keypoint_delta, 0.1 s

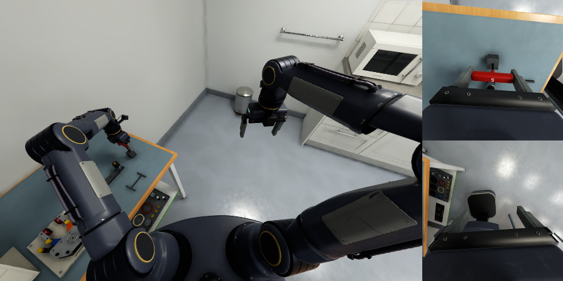R 173 404 361, 0 100 0, 100 0 8, 110. L -484 674 500, -1 100 -1, 90 1 -43, 83. Base. Camera 774, 0 78 63, 100 0 0

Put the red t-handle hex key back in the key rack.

L500501500513500495489500506
